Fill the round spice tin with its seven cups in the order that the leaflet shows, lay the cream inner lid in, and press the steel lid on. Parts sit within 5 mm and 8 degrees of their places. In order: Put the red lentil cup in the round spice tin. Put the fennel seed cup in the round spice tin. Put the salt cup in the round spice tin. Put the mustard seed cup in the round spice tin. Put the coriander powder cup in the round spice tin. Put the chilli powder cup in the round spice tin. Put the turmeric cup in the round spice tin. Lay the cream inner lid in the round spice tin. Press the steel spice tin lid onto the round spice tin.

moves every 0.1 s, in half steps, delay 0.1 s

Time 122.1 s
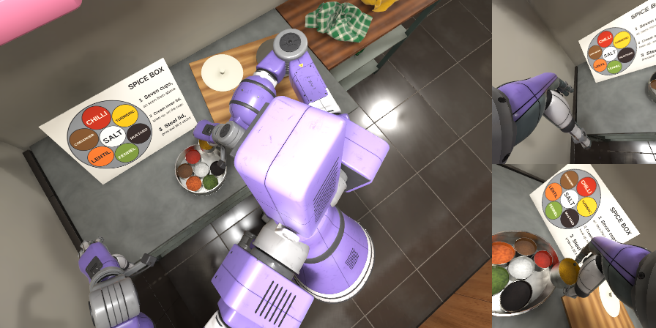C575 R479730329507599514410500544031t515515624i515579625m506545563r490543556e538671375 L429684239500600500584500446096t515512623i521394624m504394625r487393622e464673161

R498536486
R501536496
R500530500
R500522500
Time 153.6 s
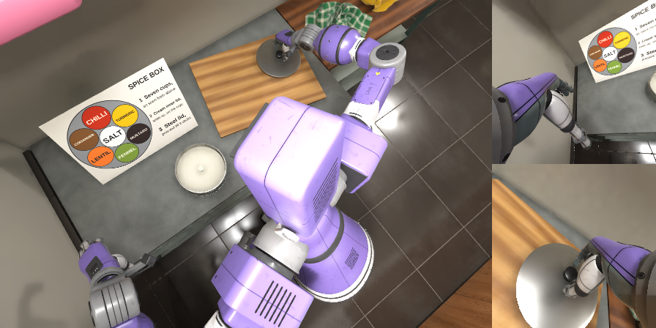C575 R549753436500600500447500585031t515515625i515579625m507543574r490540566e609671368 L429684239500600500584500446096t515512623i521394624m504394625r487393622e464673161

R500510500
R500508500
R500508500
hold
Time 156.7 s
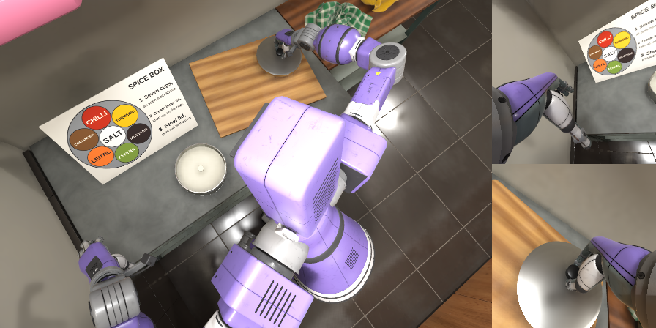C575 R549752436500600500447500585012t515528624i515565625m507544564r490542557e609671367 L429684239500600500584500446096t515512623i521394624m504394625r487393622e464673161

hold
hold
R500496500
R498492501
R498486499
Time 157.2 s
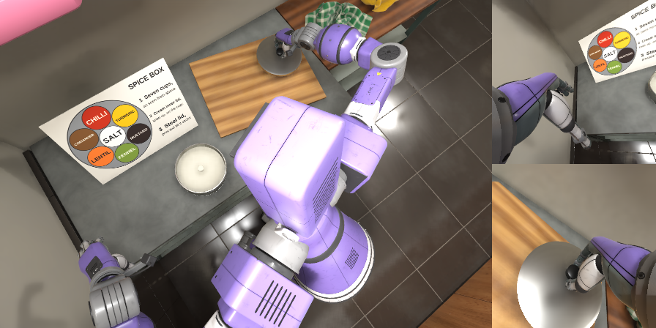C575 R549751436500600500447500585012t515528624i515565625m507544563r490542556e609671367 L429684239500600500584500446096t515512623i521394624m504394625r487393622e464673161

R497482497
R496474495
R496470493
R489468484
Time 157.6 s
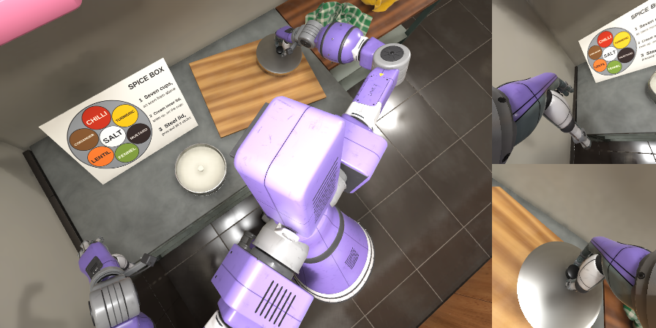C575 R548747435500600500447500585012t515528624i516565625m507544563r490542556e610670366 L429684239500600500584500446096t515512623i521394624m504394625r487393622e464673161

R482472474
R476480465
R470488456e509506494 Le502500499
R463492448498498501500
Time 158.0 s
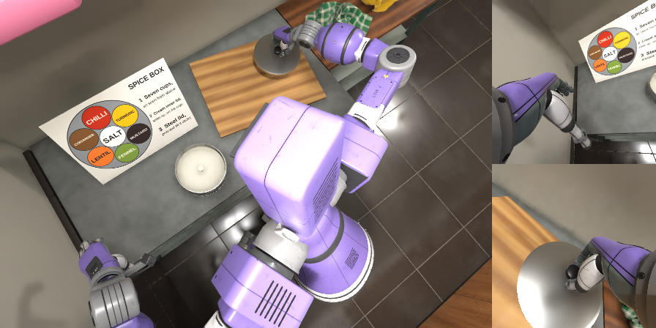C575 R544742429500600500447500585012t515528624i516565625m507544563r490542556e613669365 L429684239500600500584500446096t515512623i521394624m504394625r487393622e464673161

R460492445498494501500
R461494442500492500500
R460492445500492500500
R460492443498492501500
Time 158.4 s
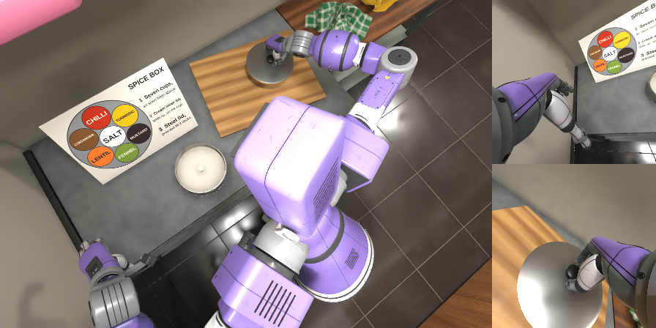C575 R536740417500600501443499582012t515528624i516565625m507544563r490542556e614670364 L429684239500600500584500446096t515512623i521394624m504394625r487393622e464673161

R460494445498490501500
R460494445500490500500
R458494445498490501500
R458492445498490501500
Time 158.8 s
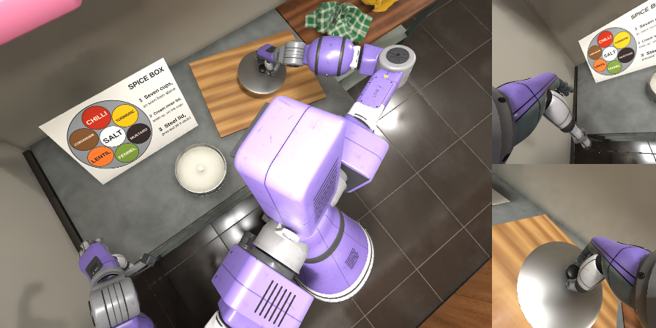C575 R528739406500600500438500579012t515528624i516565625m507544563r490542556e613670365 L429684239500600500584500446096t515512623i521394624m504394625r487393622e464673161

R460492443498490501500
R461492442500490500500
R462494444500492500500
R462494444498492501500
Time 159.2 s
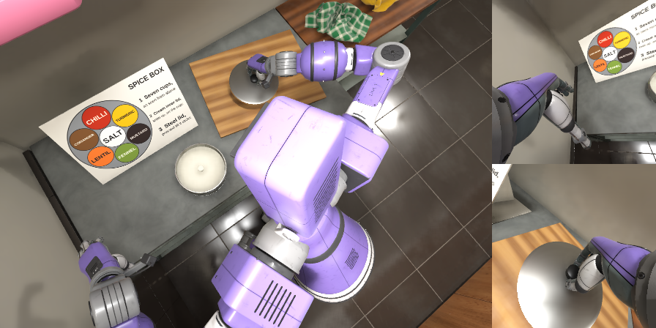C575 R519738394500600500433500574012t515528624i516565625m507544563r490542556e609670367 L429684239500600500584500446096t515512623i521394624m504394625r487393622e464673161

R460492445498490501500
R460492443498490501500
R459494441500490500500
R461494440500492500500
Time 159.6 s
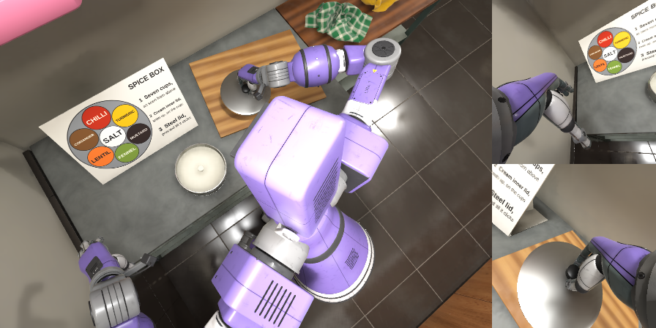C575 R511736382499600499428500569012t515528624i516565625m507544563r490542556e604670371 L429684239500600500584500446096t515512623i521394624m504394625r487393622e464672161

R461492442498492501500
R463492442498490501500
R463494442500490500500e449498520
R466496443500490500500e449496518
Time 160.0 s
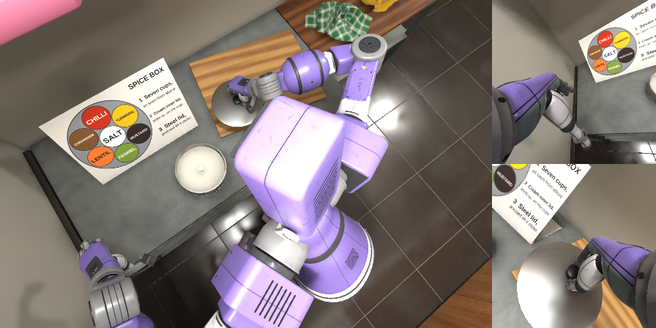C575 R503735369499600498424501565012t515528624i516565625m507544563r490542556e595671374 L429684239500600500584500446096t515512623i521394624m504394625r487393622e464672161

R463494442501490502500e446498517
R467498439498492501500e442500516
R467498441498492501500
R467498439498490501500
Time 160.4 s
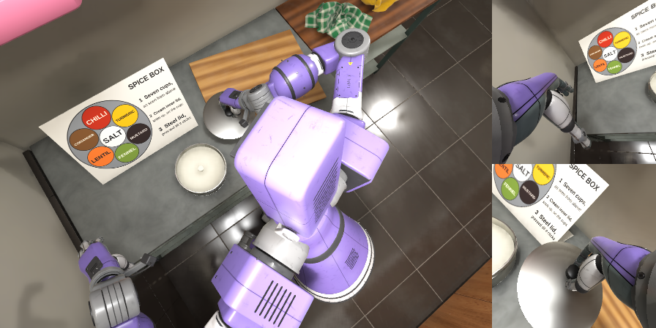C575 R496735357499600498420500560012t515528624i516565625m507544563r490542556e584671378 L429684239500600500584500446096t515512623i521394624m504394625r487393622e464672161

R467496441500490500500
R467496439500490500500
R467498439500492500500
R469498440498492501500
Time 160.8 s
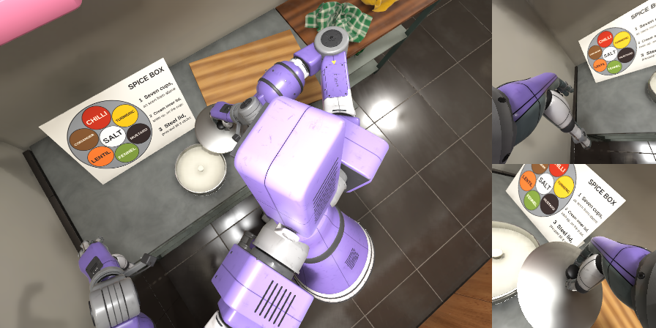C575 R489734344499600498416500554012t515528624i516565625m507544563r490542556e570672380 L429684239500600500584500446096t515512623i521394624m504394625r487393622e464672161

R469498438498490501500e426504493
R471498438500490500500e423502490
R471498438501492502500e422500486
R469498438e424502486
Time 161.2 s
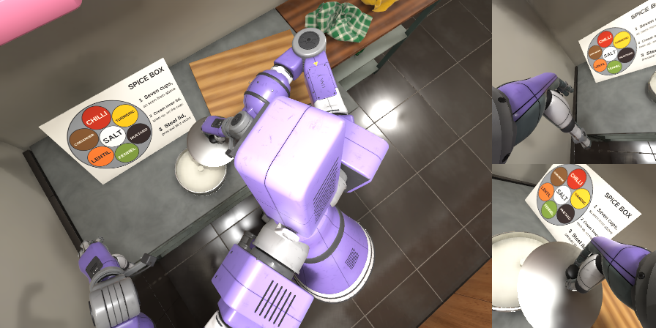C575 R483734331499600498412500548012t515528624i516565625m507544563r490542556e554673379 L429684239500600500584500446096t515512623i521394624m504394625r487393622e464672161

R469498440500496500500e421508478
R470498444e427510474
R473498447e432508473
R476498451e438506471
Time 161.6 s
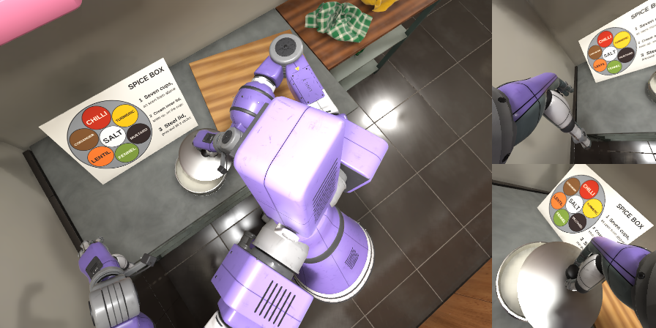C575 R476734319499600498411500546012t515528624i516565625m507544563r490542556e538674375 L429684239500600500584500446096t515512623i521394624m504394625r487393622e464672161

R480502456
R483508467
R488518480
R495522491
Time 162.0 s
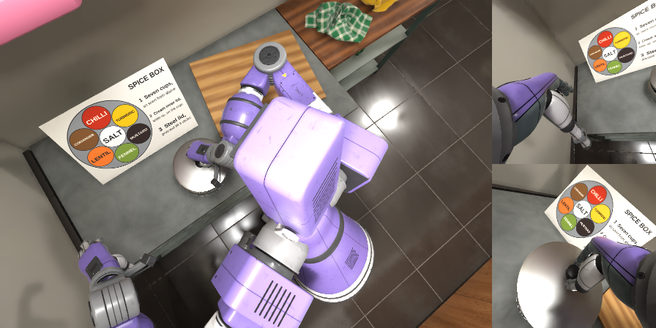C575 R472735311499600498411500546012t515528624i516565625m507544563r490542556e527676369 L429684239500600500584500446096t515512623i521394624m504394625r487393622e464672161

R499520498t503514496r500501499
R500514500
R500508500
R500504500
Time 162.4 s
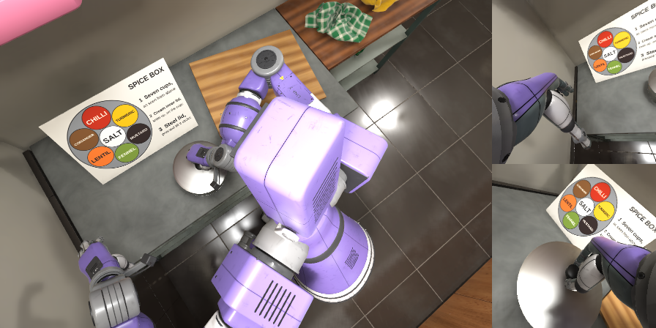C575 R472739310499600498411500546012t517528624i516565625m507544563r490543555e525679368 L429684239500600500584500446096t515512623i521394624m504394625r487393622e464672161

hold
Rt500514496
hold
hold
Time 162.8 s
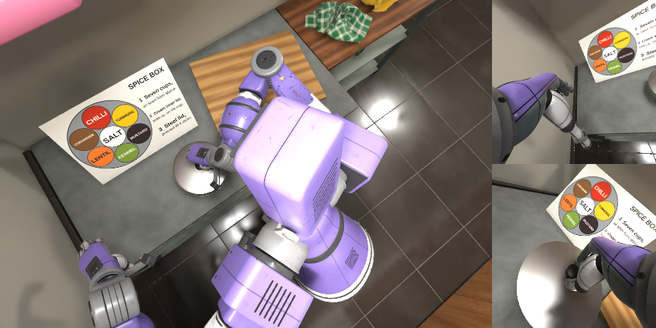C575 R472739310499600498411500546012t517528624i516565625m507544563r490543555e525679368 L429684239500600500584500446096t515512623i521394624m504394625r487393622e464672161

R501500502498500501500
hold
R499502502
R499504502
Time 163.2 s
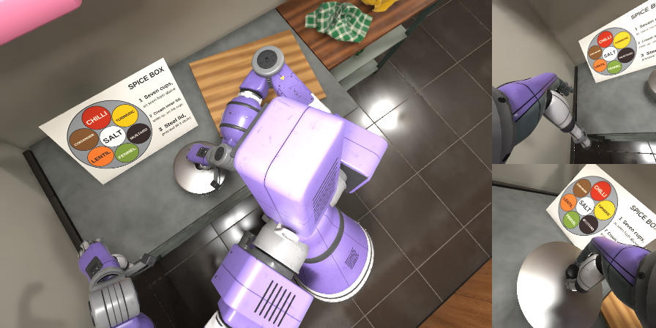C575 R472739310499600497411500546012t516528624i516565625m507544563r490543555e526679368 L429684239500600500584500446096t515512623i521394624m504394625r487393622e464672161

R501506502
R501504502
R500504500
R500506500
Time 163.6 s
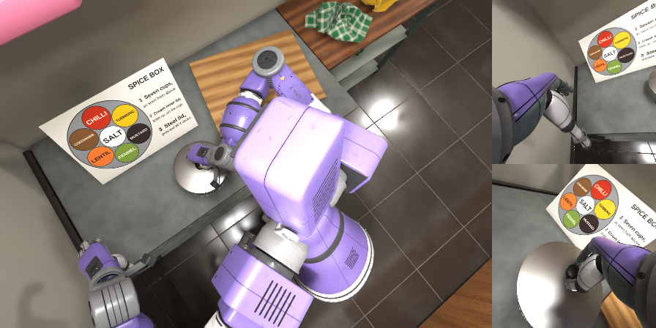C575 R472741311499600497411500546012t516528624i516565625m507544563r490543555e526680368 L429684239500600500584500446096t515512623i521394624m504394625r487393622e464672161

R500506500
R500504500
R500504500
R500504500
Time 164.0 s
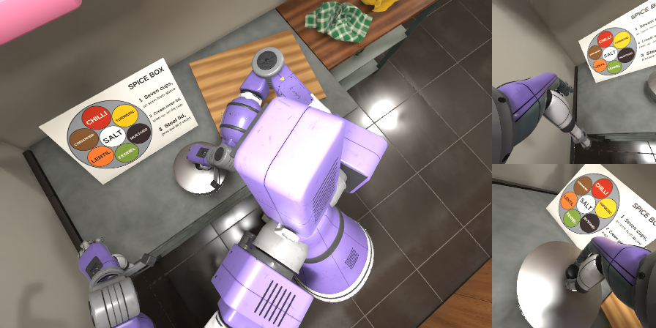C575 R472742311499600497411500546012t516528624i516565625m507544563r490543555e527681368 L429684239500600500584500446096t515512623i521394624m504394625r487393622e464672161

R500504500
R500504500
R500504500
R502504499
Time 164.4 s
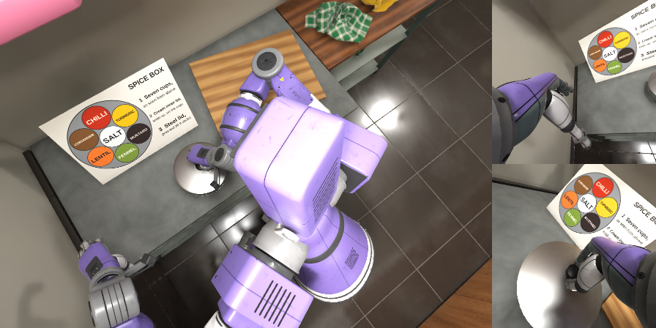C575 R472743311499600497411500546012t516528624i516565625m507544563r490543555e527681368 L429684239500600500584500446096t515512623i521394624m504394625r487393622e464672161

hold
R500504500
hold
R500500500500500500500
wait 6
R502504499
R502508499t500514496
R500514500
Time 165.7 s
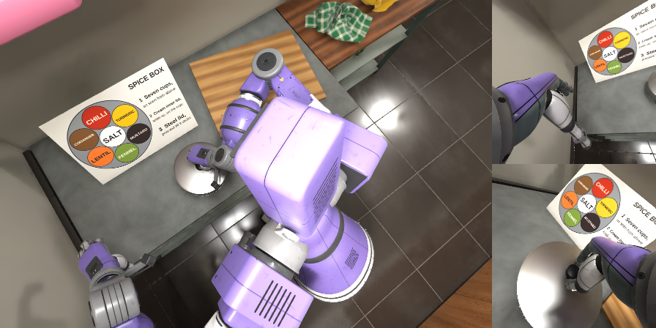C575 R472743310498600497411500546012t516528624i516565625m507544563r490543555e526682368 L429684239500600500584500446096t515512623i521394624m504394625r487393622e464672161

R500518500
R502520499
hold
hold
R502520499
hold
R502522501
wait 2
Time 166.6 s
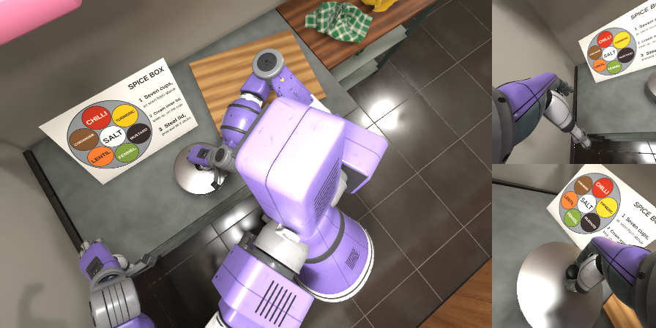C575 R472743310497600497411499546012t516527624i515565625m507544563r490543555e527682368 L430684239500600500584500446096t515512623i521394624m504394625r487393622e464673161

R500510500
R500516500
R502518499
hold
R502516499
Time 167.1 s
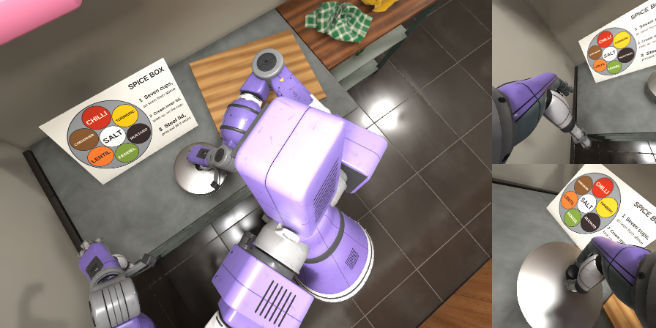C575 R471743310498600497411499546012t515527624i515565625m507544563r490543555e527682368 L430684239500600500584500446096t515512623i521394624m504394625r487393622e464672161

hold
hold
hold
hold
R502514499
R502512499
R502510499
R502508499
R502506499
R502504499
hold
R502502499
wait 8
R502500499
R502498499
R500496500
hold
hold
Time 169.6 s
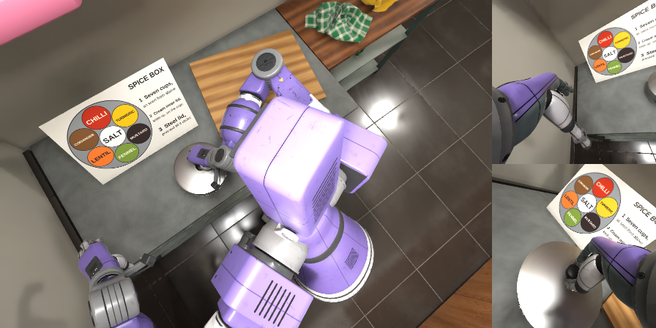C575 R472743310498600497411500546012t516528624i516565625m507544563r490543555e526682368 L429684239500600500584500446096t515512623i521394624m504394625r487393622e464672161

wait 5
Rt500507498i501493498
Rt500501500i500499500
R502498499t500499500i500501500
Rt500499500i500501500
Rt500498500i500502500
Rt500497500i500502500
Rt500491500i500509500m500499504r500498504
Rt500491500i500510499m500500506r500497506
Ri500508500m500500506r500498508
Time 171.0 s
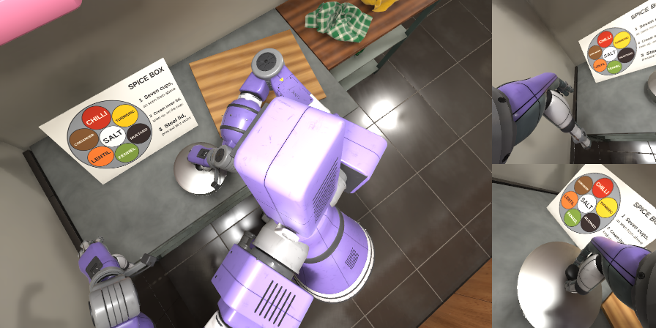C575 R472743310498600497411500546020t516523624i515571626m507544564r490543556e526682368 L429684239500600500584500446096t515512623i521394624m504394625r487393622e464672161

Ri500503500m499500506
Rm499500505r500500504
Rr500500503
Rm500500502
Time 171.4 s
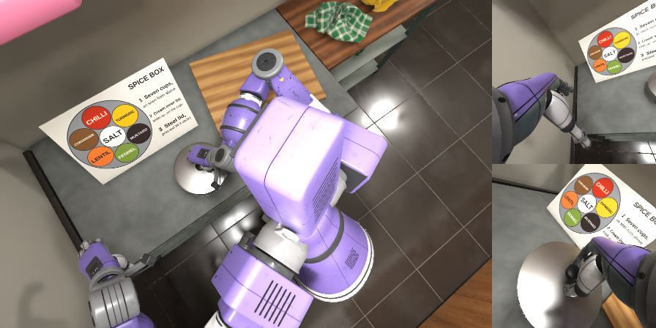C575 R472743310498600497411500546030t515516624i515579625m506544572r490541564e526682368 L429684239500600500584500446096t515512623i521394624m504394625r487393622e464672161

hold
hold
R500496500t500494500i500505500m500500501
R500490500t500488500i500511500
R501482502t500483500i500516500
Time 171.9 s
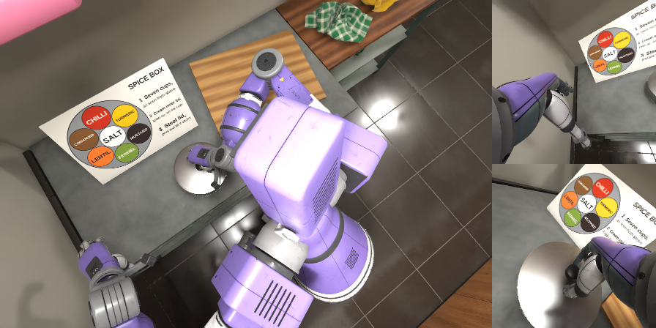C575 R472742310498600497411500546034t515513624i515581625m506544574r490540566e526682368 L429684239500600500584500446096t515512623i521394624m504394625r487393622e464672161

R501476502t500482500i500516500
R500468500t500482499i500516499
R500460500i500511498
R499448502500498500500
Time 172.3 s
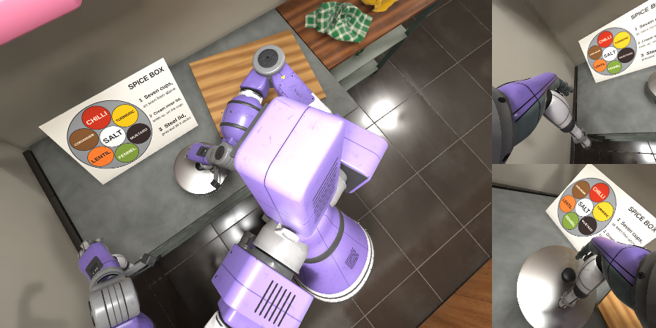C575 R472737310498600497411500546067t515491624i515602625m506544574r490540566e527679369 L429684239500600500584500446096t515512623i521394624m504394625r487393622e464672161

R501444504500494500500
R500436508502490499500
R501432512502486499500
R502432516502484499500
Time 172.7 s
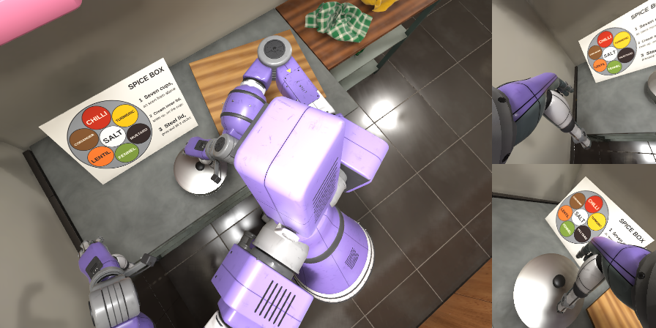C575 R472724312498600498409499542071t515487623i515604624m506544574r490540566e528671370 L429684239500600500584500446096t515512623i521394624m504394625r487393622e464672161

R503432518501484498500
R503436520501484498500
R503442518502486499500
R504450515502488499500
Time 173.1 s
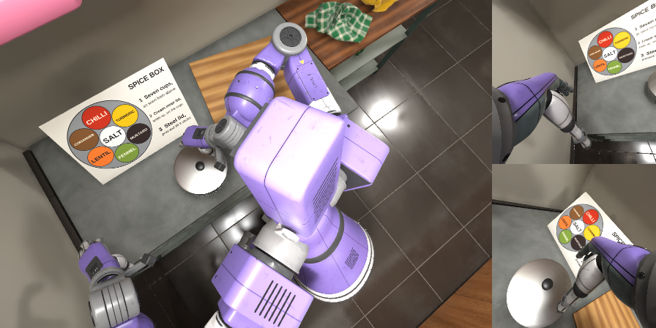C575 R473711316499600499405500531071t515487623i515604624m506544574r490540566e535663373 L429684239500600500584500446096t515512623i521394624m504394625r487393622e464672161

R503456512502490499500
R501464512500492500500
R500474508500494500500e516482504
R500482508500496500500
